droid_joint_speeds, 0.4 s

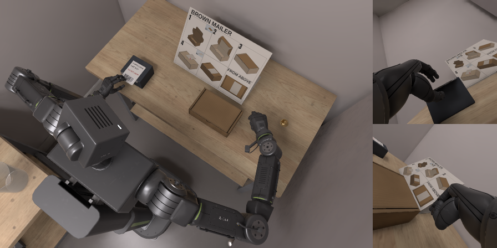R joints 22 63 -32 95 117 -32 -59, 546 -280 130, 35 36 -86, 61 61 50, 0, tips 18 37 67, 15 39 104, 5 37 63, -9 34 56, -19 33 50. L joints 13 78 -83 111 -97 -76 160, 378 312 81, 86 -28 -43, -45 -2 -89, 32, tips 13 -17 105, 20 -62 105, 5 -61 105, -8 -33 56, -18 -33 50. Torso joints 791. Base. Camera 75 -285 1200, 26 19 -95, 58 -82 -1

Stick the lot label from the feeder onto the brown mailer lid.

[0.00, 0.00, 0.00, 0.00, 0.00, 0.00, 0.00, 1.00, 0.000, 0.000, 0.000, 0.000, 0.000, 0.000, 0.000, 0.000, 0.000, 0.000, 0.000, 0.000, 0.000, 0.000, 0.000, 0.05, -0.06, 0.04, -0.05, 0.03, 0.08, 0.00, 0.76, 0.000, -0.013, -0.005, 0.000, 0.008, -0.002, 0.000, 0.015, -0.002, 0.000, -0.001, -0.005, -0.002, 0.001, -0.004, 0.000, 0.000, 0.000, 0.000]
